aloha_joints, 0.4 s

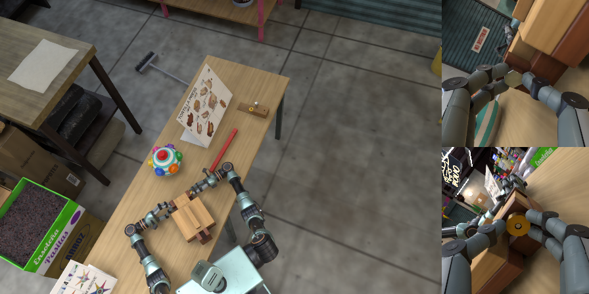R joints 35 14 50 101 -98 48, 589 -135 59, 2 100 0, 62 -1 -78, 24, tips 0 -20 145, 12 20 147, -12 23 147. L joints 35 2 53 92 -92 -69, 592 22 56, -1 -100 0, -40 0 -91, 14, tips 0 16 145, 12 -16 146, -12 -15 146. Torso joints 598. Base. Camera -145 -68 1845, 43 -17 -88, -55 -83 -11
[0.604, 0.036, 0.924, 1.600, -1.599, -1.199, 0.11, 0.000, 0.016, 0.145, 0.012, -0.016, 0.146, -0.012, -0.015, 0.146, 0.613, 0.243, 0.881, 1.760, -1.709, 0.837, 0.19, 0.000, -0.020, 0.145, 0.012, 0.020, 0.147, -0.012, 0.023, 0.147, 0.598, 0.000, 0.000, 0.000]

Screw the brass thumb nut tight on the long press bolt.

[0.605, 0.038, 0.923, 1.601, -1.600, -1.200, 0.00, 0.000, -0.008, 0.133, 0.012, 0.004, 0.138, -0.012, 0.003, 0.139, 0.612, 0.242, 0.879, 1.761, -1.712, 0.017, 0.23, 0.000, -0.023, 0.145, 0.012, 0.021, 0.146, -0.012, 0.024, 0.146, 0.598, 0.000, 0.000, 0.000]
